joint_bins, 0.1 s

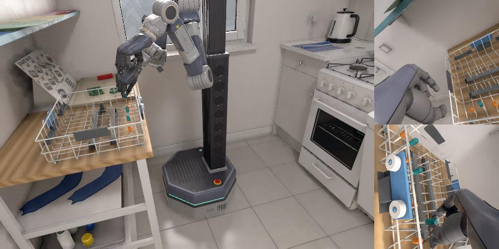R joints -43 26 -31 84 -26 -79 20, 384 173 935, 35 -26 -90, 71 70 8, 1, tips 16 35 124, 16 57 126, 7 44 68, -10 41 60, -21 40 55. L joints 91 28 -36 128 45 -102 -7, 344 421 1097, 17 0 -98, -95 -26 -17, 17, tips 15 -24 124, 15 -69 125, 6 -43 75, -10 -41 66, -21 -40 59. Torso joints 672. Base. Camera 332 1215 1328, -19 -85 -50, -97 25 -6

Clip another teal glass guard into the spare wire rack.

128 128 128 127 128 128 129 0 128 128 128 128 128 128 128 128 128 128 128 128 128 128 128 128 128 128 128 128 128 128 45 128 128 128 128 128 128 128 128 128 128 128 128 128 128 128 128 128 128 128
